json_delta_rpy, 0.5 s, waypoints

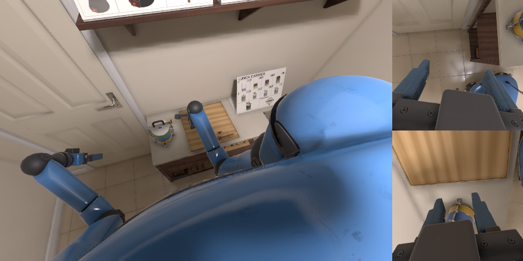R 516 -239 200, 25 -2 -97, -95 19 -25, 48. L 549 323 278, 38 -21 -90, -48 -88 0, 94. Base. Camera 88 -33 935, 43 -24 -87, -49 -87 0

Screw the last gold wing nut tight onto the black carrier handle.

{"right": {"position": {"x": -35.4, "y": -86.8, "z": -40.3}, "rotation": {"roll": -5.4, "pitch": 5.2, "yaw": 37.0}}, "left": {"position": {"x": -0.1, "y": 0.0, "z": 0.0}}, "base": {"forward": 0.1, "left": -0.1, "turn_left": 0.0}}
